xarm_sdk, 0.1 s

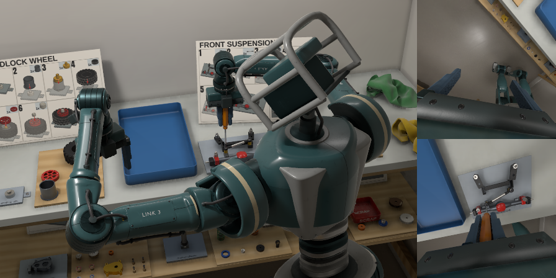R 504 -137 156, 0 0 -100, -47 -88 0, 20. L 339 372 308, 0 0 -100, 0 -100 0, 110. Base. Camera -733 849 1213, 65 -49 -58, -61 -79 -3
right.set_servo_cartesian([503.7, -136.9, 156.4, -179.8, 0.3, -28.2])
right.set_gripper_position(153)
left.set_servo_cartesian([338.7, 371.9, 307.9, 179.9, 0.0, 0.1])
left.set_gripper_position(850)
base.move(0.0, 0.0, 0.0)

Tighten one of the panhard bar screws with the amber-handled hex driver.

right.set_servo_cartesian([503.6, -137.2, 155.4, -180.1, 0.1, -56.8])
right.set_gripper_position(115)
left.set_servo_cartesian([338.9, 371.8, 308.2, 180.0, 0.0, 0.1])
base.move(-0.1, -0.1, 0.0)
